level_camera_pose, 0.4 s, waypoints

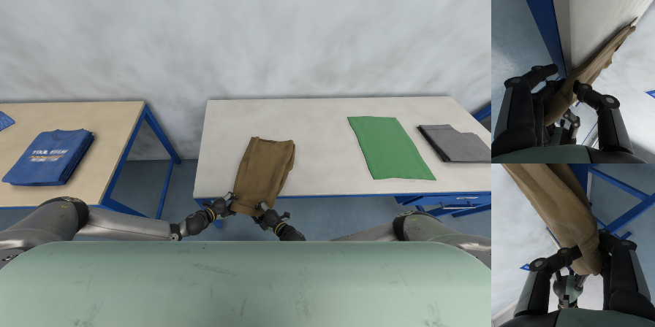R 49 752 234, -55 45 70, -1 84 -55, 0, tips 0 6 134, 23 25 147, 0 19 149, -23 25 146. L -47 752 270, 62 50 60, 5 -79 61, 0, tips 0 3 141, 23 -31 147, 0 -14 146, -23 -25 147. Base. Head 0 58. Camera 1566, 0 85 53, 100 0 0
R512688309445545570499584445000t500500500i500500500m500500500r500500500 L488688317562550560505421561000t500500500i500500500m500500500r500500500 B500500500 E500500

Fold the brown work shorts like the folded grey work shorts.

R519685307446549568499580441000t500507495m500485496r500501501 L494686313561551561504422562000t500487492m500513495
